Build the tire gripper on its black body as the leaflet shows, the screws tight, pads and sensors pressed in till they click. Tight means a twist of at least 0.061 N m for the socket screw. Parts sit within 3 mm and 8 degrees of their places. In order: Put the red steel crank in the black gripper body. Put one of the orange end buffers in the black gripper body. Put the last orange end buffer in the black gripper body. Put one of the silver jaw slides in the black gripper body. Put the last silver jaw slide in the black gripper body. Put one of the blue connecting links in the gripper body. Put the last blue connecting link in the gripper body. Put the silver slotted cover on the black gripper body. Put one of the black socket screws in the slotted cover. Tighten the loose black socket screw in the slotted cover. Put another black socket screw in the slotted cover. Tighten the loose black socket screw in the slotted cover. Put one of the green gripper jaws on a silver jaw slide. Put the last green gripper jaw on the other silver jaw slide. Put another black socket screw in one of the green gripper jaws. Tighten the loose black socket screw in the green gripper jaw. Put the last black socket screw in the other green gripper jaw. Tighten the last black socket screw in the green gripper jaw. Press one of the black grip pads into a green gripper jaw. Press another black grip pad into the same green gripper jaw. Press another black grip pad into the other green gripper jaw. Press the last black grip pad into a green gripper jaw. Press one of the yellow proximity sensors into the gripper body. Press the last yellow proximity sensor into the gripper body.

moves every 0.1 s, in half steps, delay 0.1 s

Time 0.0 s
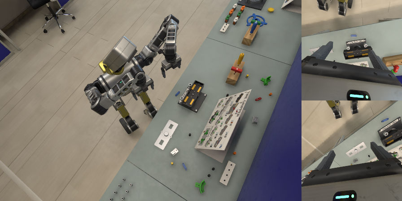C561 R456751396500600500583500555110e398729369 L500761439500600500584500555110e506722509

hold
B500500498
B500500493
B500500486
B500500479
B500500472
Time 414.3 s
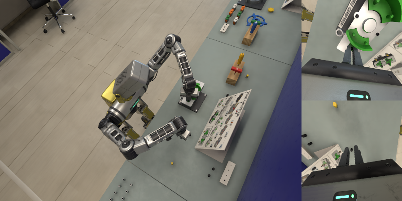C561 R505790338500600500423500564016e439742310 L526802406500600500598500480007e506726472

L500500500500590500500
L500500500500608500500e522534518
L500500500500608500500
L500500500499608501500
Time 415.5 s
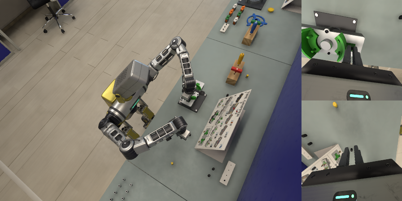C561 R505790338500600500423500564016e439742310 L525802406500600500424500435007e515741477

L501500499499608499500
L500500500499608499500e508516500
L499500499500608500500
L499500499500608500500
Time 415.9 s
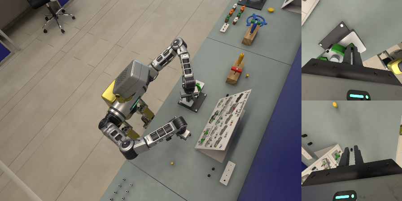C561 R505790338500600500423500564016e439742310 L526802406500600500400500509007e517745477

L499500499500610500500e508518500
L500500500500610500500
L500500500499602501500
L500500500500564500500
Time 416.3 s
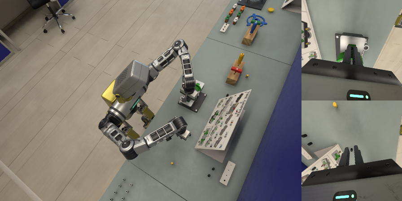C561 R505790338500600500423500564016e439742310 L526802406500600499445500583007e518748478

hold
hold
L500500500500500500500
L500500500500500500514
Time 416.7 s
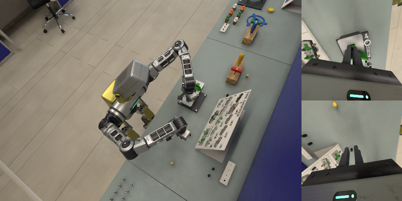C561 R505790338500600500423500564016e439742310 L526802406500600500453500588007e518748478

L500500500500500500509
hold
hold
L500496500
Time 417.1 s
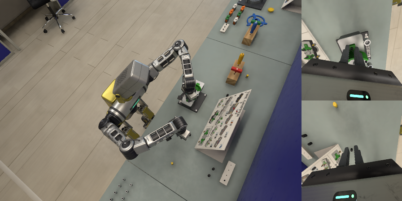C561 R505790338500600500423500564016e439742310 L526802406500600500453500588016e518748478

L500474500
L500454500500492500500
L500462500500456500500e496488498
L500486500500416500500
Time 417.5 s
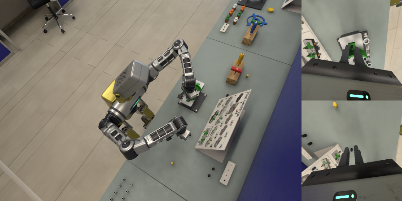C561 R505790338500600500423500564016e439742310 L526796406500600500448500585016e517746477

L500500500501396501500
L500502500500392500500
L500500500500390500500e493488501
L500500500500392500500
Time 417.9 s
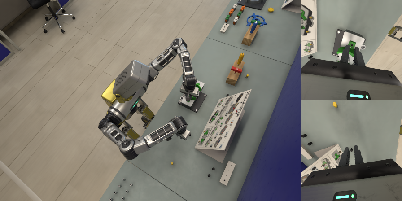C561 R505790338500600500423500564016e439742310 L526795406500600500404500527016e515742477

L500500500500392500500
L500500500500392500500e489484500
L500500500500390500500
L500500500500390500500
